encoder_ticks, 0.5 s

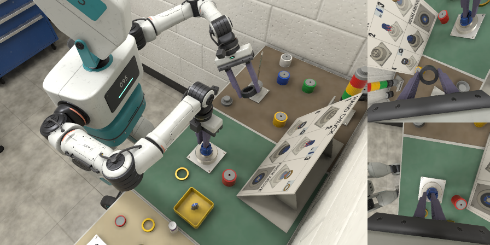R joints 103 17 -90 90 -77 94 0, 449 -33 89, 0 0 -100, 96 -29 0, 15. L joints 96 56 -76 111 -98 76 158, 546 196 152, 52 -24 -82, -85 -26 -46, 58. Torso joints 231. Camera 661 -535 970, -29 51 -81, 92 39 -8
3223,2245,1024,3073,1168,3114,2050,15,3136,2685,1184,3311,930,2917,3846,58,231

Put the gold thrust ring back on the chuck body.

3244,2294,1054,3118,1185,3114,2066,55,3137,2683,1184,3311,930,2918,3848,49,231
